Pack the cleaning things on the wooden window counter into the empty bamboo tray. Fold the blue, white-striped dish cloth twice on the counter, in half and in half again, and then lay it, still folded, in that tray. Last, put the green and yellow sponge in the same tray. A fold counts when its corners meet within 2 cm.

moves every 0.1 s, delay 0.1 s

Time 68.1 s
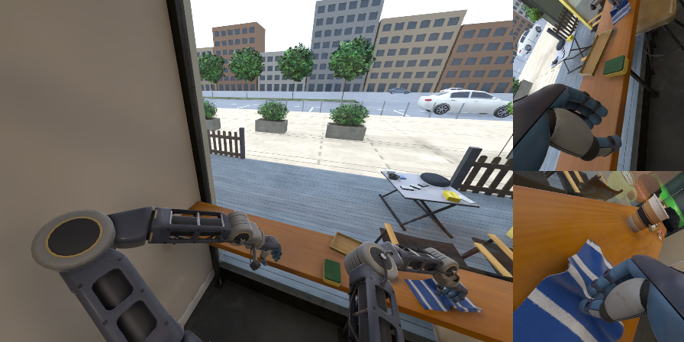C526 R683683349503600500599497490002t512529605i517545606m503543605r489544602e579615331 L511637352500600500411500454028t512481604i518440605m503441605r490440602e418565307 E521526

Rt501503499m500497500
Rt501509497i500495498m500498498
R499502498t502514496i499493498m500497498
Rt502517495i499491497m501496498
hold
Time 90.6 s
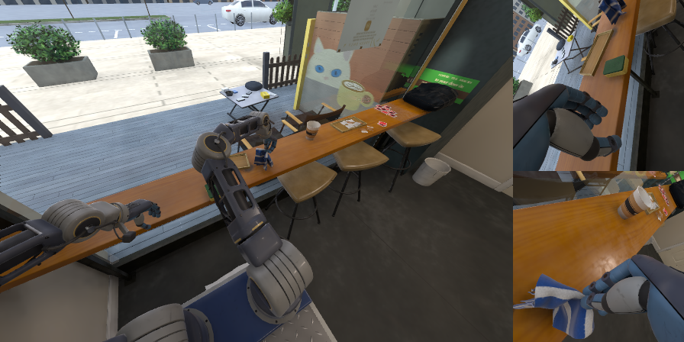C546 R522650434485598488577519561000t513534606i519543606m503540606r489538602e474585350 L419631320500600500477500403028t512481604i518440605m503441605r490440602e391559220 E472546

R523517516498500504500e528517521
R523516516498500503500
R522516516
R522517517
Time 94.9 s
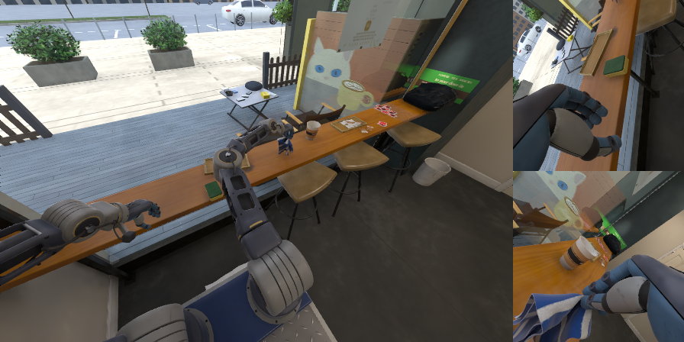C546 R550643458532592525572460557000t513534606i519543606m503540606r489538602e479606358 L419631320500600500477500403028t512481604i518440605m503441605r490440602e391559220 E472546

hold
hold
hold
hold
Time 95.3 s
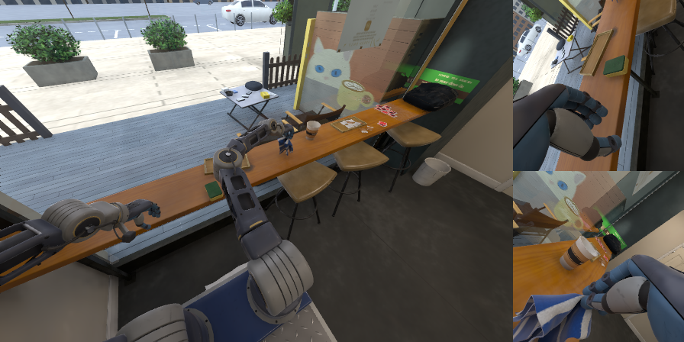C546 R550643458532592525572460557000t513534606i519543606m503540606r489538602e480606358 L419631320500600500477500403028t512481604i518440605m503441605r490440602e391559220 E472546

hold
hold
hold
hold
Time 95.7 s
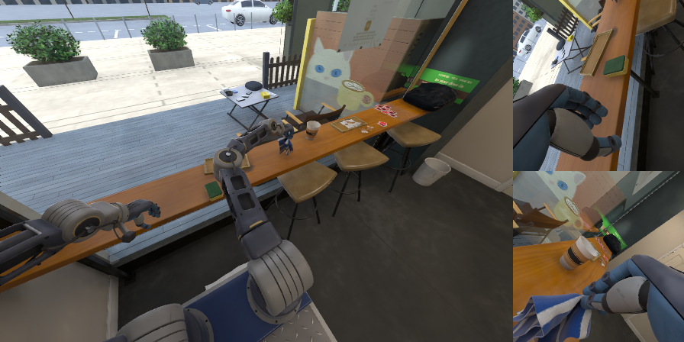C546 R550643458532592525572460557000t513534606i519543606m503540606r489538602e480606358 L419631320500600500477500403028t512481604i518440605m503441605r490440602e391559220 E472546

hold
hold
hold
hold
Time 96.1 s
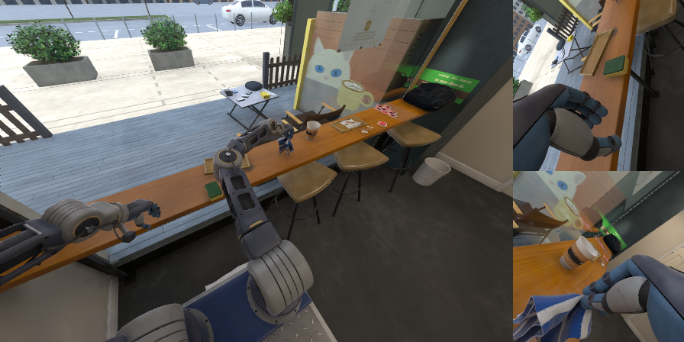C546 R550643458532592525572460557000t513534606i519543606m503540606r489538602e480606358 L419631320500600500477500403028t512481604i518440605m503441605r490440602e391559220 E472546

R496511495501500499500
R490522491502500498500e483522493
R484523487502500498500e477523489
R481516484501500498500e476513487
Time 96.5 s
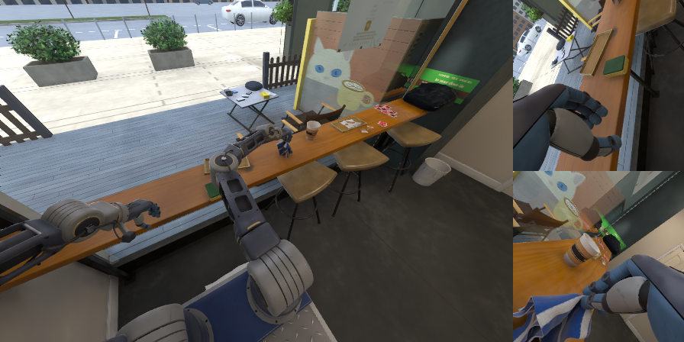C546 R547649456533591527571457556000t513534606i519543606m503540606r489538602e476610357 L419631320500600500477500403028t512481604i518440605m503441605r490440602e391559220 E472546

R478511481e474507484
R477508480e474504482
R477506480
R477504481
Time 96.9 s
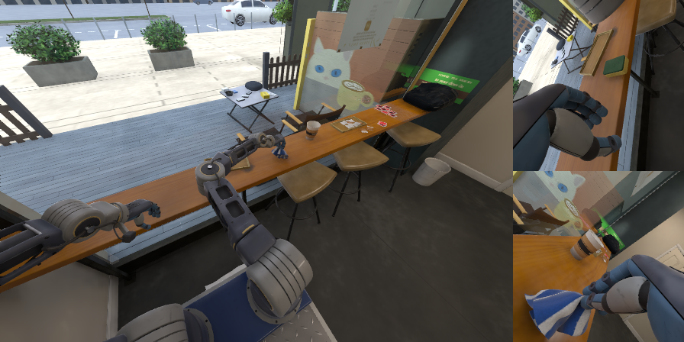C546 R536655447534590527570456556000t513534606i519543606m503540606r489538602e463614349 L419631320500600500477500403028t512481604i518440605m503441605r490440602e391559220 E472546

R479504482
R483503485
R491501491
hold
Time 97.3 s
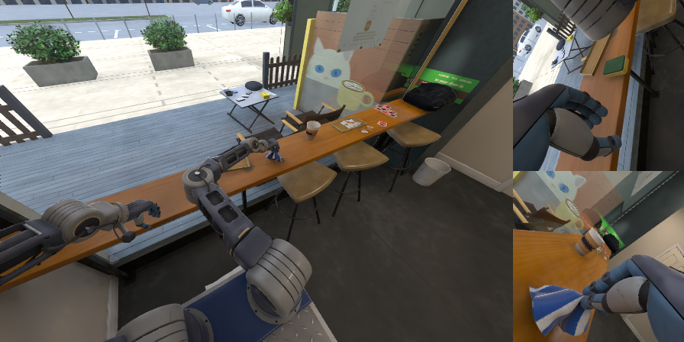C546 R529656442534590527570456556000t513534606i519543606m503540606r489538602e456615343 L419631320500600500477500403028t512481604i518440605m503441605r490440602e391559220 E472546

R501500499
hold
hold
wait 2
R497493496496501506500
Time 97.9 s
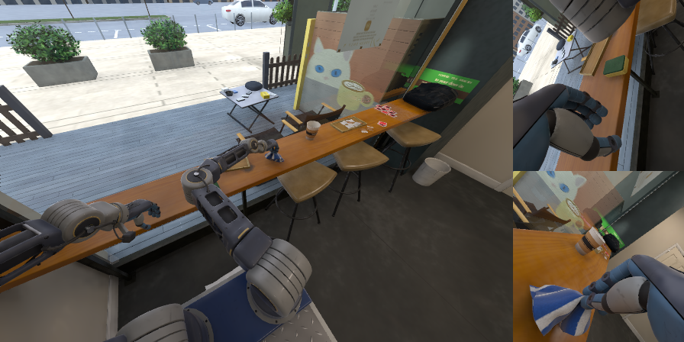C546 R529656442534590527570456556000t513534606i519543606m503540606r489538602e456615343 L419631320500600500477500403028t512481604i518440605m503441605r490440602e391559220 E472546

R493487493492501511500
R491484492490501513500
R491486492490500513500
R491486492490500513500
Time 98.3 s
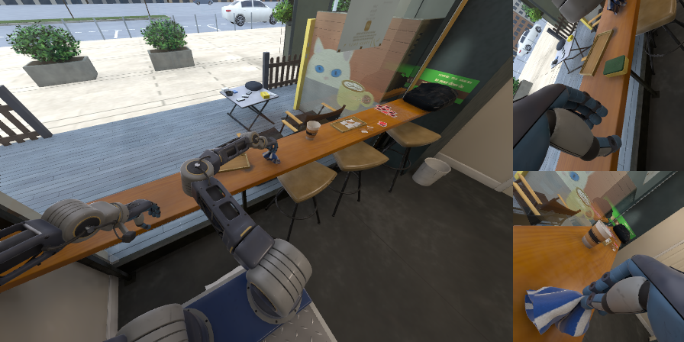C546 R526652439521597516577474559000t513534606i519543606m503540606r489538602e459599344 L419631320500600500477500403028t512481604i518440605m503441605r490440602e391559220 E472546

R492487493490501513500
R492489493490501513500
R491490492490501514500e515481505
R490491491490502514500
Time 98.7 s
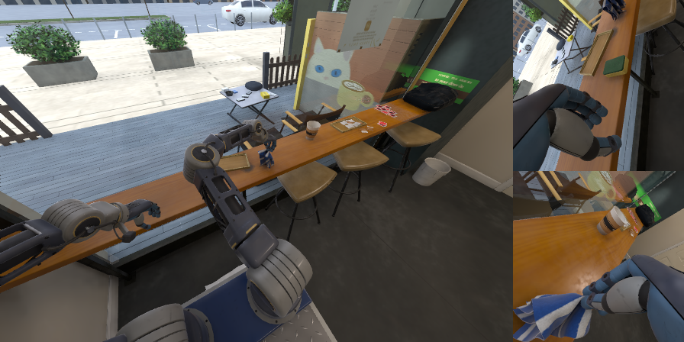C546 R521648436504600503580495560000t513534606i519543606m503540606r489538602e464590345 L419631320500600500477500403028t512481604i518440605m503441605r490440602e391559220 E472546

R490493490490503513500
R490494490490503513500
R492496492491502512500t501516495
R499503497493501510500
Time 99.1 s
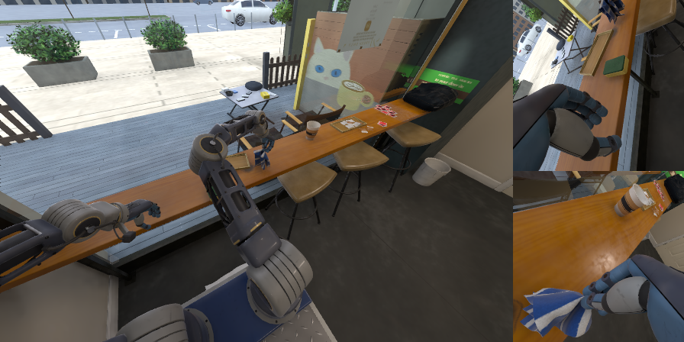C546 R516645431482597487580522556000t513534606i519543606m503540606r489538602e472583348 L419631320500600500477500403028t512481604i518440605m503441605r490440602e391559220 E472546

R506512502494501509500
R513516507494500509500t501516495i498490496
R518517510494500509500
R522517512494500510500
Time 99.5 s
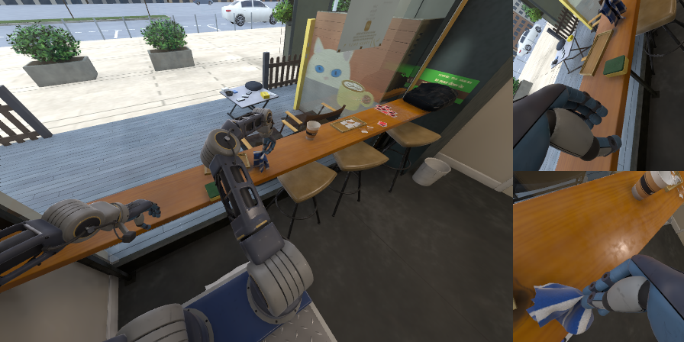C546 R518650433469592478576538552000t513535606i519543606m503540606r489538602e483585355 L419631320500600500477500403028t512481604i518440605m503441605r490440602e391559220 E472546

R523516513494500510500
R524516513496500510500
R524517513498500510500
R523518512500500510500
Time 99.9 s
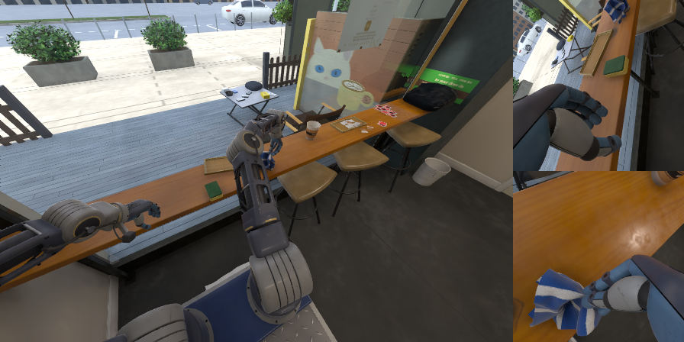C546 R527657438456585472570553549000t513535606i518543606m503540606r489538602e503593363 L419631320500600500477500403028t512481604i518440605m503441605r490440602e391559220 E472546

R522519511502499509500
R522519511503499510500
R522519511504500510500
R521519510506500510500
